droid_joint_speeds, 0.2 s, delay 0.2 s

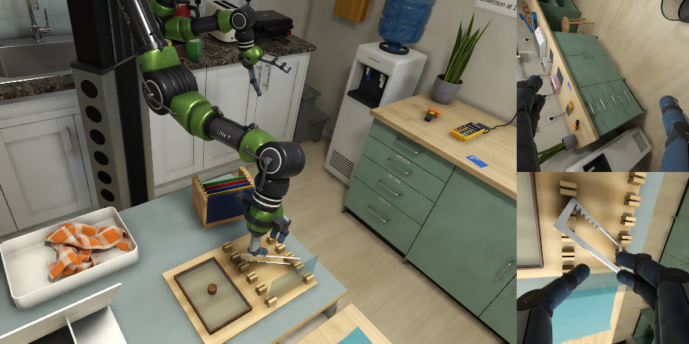R joints 24 30 65 -21 -91 -91, 609 -451 139, 17 27 -95, 36 88 32, 29, tips 0 -24 146, 12 23 146, -12 23 147. L joints -2 -28 139 0 -99 0, 404 211 238, 79 -2 -61, -61 2 -79, 126, tips 0 75 145, 12 -74 147, -12 -74 147. Torso joints 828. Base. Camera 687 -1028 779, -18 78 -60, 94 31 12

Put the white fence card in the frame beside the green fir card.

[-0.03, 0.09, -0.28, -0.03, 0.29, -0.40, 0.77, 0.000, 0.000, 0.000, 0.000, 0.000, 0.000, 0.000, 0.000, 0.000, 0.00, 0.00, 0.00, 0.00, 0.00, 0.00, 0.00, 0.000, 0.000, 0.000, 0.000, 0.000, 0.000, 0.000, 0.000, 0.000, 0.000, 0.000, 0.000, 0.00]
